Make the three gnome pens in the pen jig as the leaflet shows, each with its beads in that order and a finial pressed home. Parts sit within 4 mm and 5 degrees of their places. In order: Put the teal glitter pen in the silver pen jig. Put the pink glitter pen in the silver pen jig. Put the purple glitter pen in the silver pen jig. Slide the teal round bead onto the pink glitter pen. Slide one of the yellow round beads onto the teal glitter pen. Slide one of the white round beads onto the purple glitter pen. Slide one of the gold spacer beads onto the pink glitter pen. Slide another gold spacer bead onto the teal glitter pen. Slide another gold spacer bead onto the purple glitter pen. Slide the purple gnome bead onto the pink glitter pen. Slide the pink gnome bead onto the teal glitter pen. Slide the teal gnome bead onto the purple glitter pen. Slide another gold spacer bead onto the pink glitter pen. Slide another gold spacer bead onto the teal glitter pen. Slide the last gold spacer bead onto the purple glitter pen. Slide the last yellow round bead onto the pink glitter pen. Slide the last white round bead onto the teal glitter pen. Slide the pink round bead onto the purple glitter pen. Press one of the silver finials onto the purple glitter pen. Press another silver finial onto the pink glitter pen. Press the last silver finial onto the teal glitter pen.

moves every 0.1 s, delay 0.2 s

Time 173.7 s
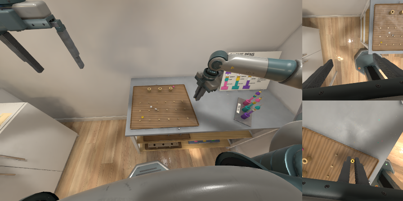C551 R578627352500600500531500405013e646552301 L416554329500600500598500518128e353517280

R564485486
R563486485
R562486484
R562486485
R563485486
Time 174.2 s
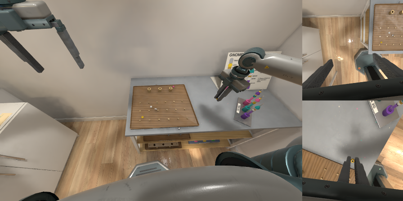C551 R610620345499600500531500405013e657550277 L416554329500600500598500518128e353517281

R562484486
R562484485
R562484485e505502468 Le501501502
R562484485e504504472
R560485484
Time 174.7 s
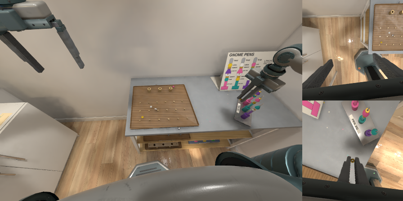C551 R636614340499600500531500405013e661549259 L416554329500600500598500518128e353517281

R556488485
R542496488
R526504492
R511506496
hold
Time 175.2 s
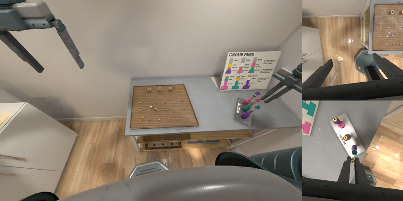C551 R658611334499600500531500405013e662550250 L416554329500600500598500518128e353517281

hold
hold
hold
hold
hold
R498498499
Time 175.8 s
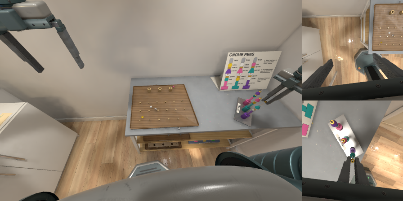C551 R659612334500600500531500405013e662550249 L416554329500600500598500518128e353517281

hold
hold
R498499499
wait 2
R500500498
R501501498
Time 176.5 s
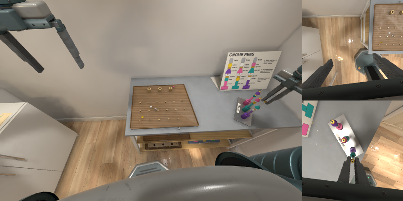C551 R658612334500600500531500405013e662550249 L416554329500600500598500518128e353517281

R500504498
R499506498
R499508498
R499510499
R499513499
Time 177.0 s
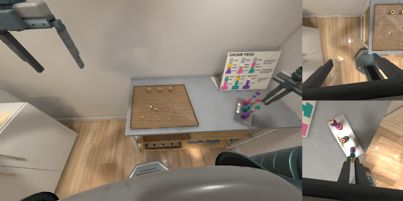C551 R658615334500600499531499405013e662550249 L416554329500600500598500518128e353517281

R499516499
R500514499
R500510499
hold
hold
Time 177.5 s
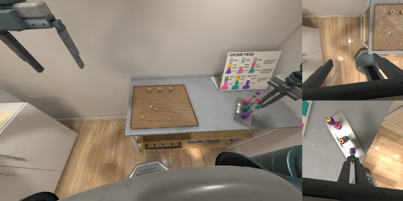C551 R659621334500600499531499405013e662550249 L416554329500600500598500518128e353517281

hold
R499499498500500500525
hold
hold
R499498499
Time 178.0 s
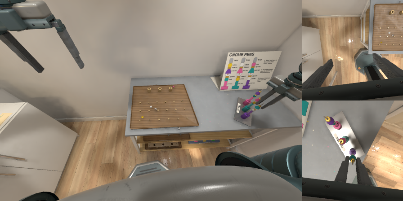C551 R659622334500600499531499405038e662550249 L416554329500600500598500518128e353517281

R498498499
R491497497
R481497495
R465500494e501502500
R449503495e500503505
R439507496e499502512
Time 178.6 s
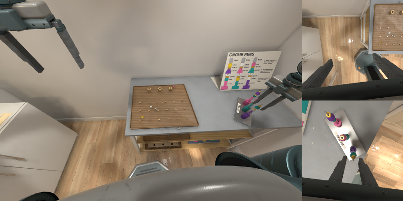C551 R650622333500600500531500405038e662549249 L416554329500600500598500518128e353517281

R435508498e499500518
R434510498e498500524
R433510498
R433510499
R432511500500500501488
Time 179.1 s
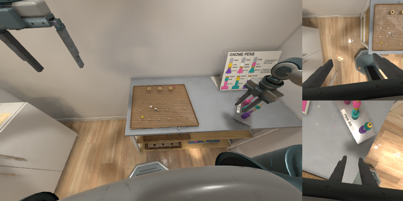C551 R624625332501600500531499405038e662550257 L416553330500600500598500518128e353517281

R432511500
R433511500
R434511499e484503554
R434512499e480503558
R433512499e475503561
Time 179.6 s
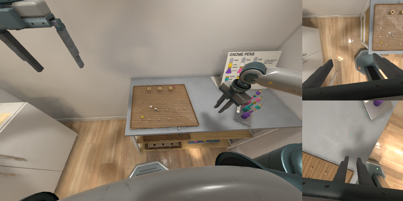C551 R591632333501600499531499405026e657552278 L416554329500600500598500518128e353517281

R433512499
R433509500
R433508500
R433508500
R433510499e449510559
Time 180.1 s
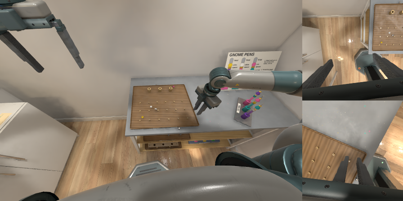C551 R564637333501600499531499405026e643555306 L416554329500600500598500518128e353517281

R433511500
R434511501
R434511500
R433510499
R433510499e433513537
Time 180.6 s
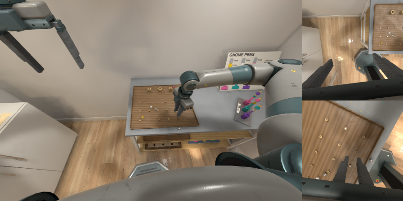C551 R534642334501600499531499405026e617561331 L416554329500600500598500518128e353517281

R433510498
R435510498
R435511499
R436511499
R438510499
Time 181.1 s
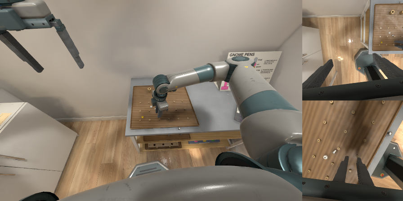C551 R504647333501600499531499405026e587567345 L416554329500600500598500518128e354517280

R450508499
R465506499
R483503499
hold
R500499499
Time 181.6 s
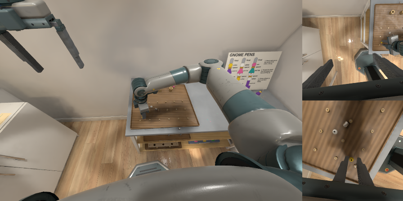C551 R483651333501600499531499405026e566572348 L416554329500600500598500518128e354517280

hold
hold
hold
hold
R502500499
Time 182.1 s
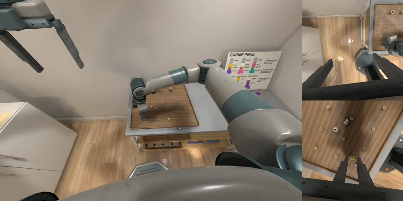C551 R483651333500600499531499405026e566572348 L416554329500600500598500518128e354517280

R503500500
hold
hold
hold
R501505499
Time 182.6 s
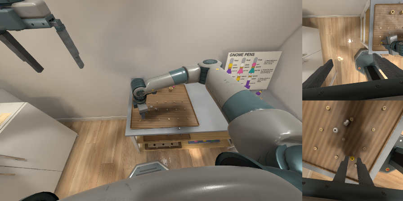C551 R483651334500600500531500405026e566572348 L416554329500600500598500518128e354517280

R501511500
R501515499e499505499
R500513499e498505499
R500508499
hold
hold
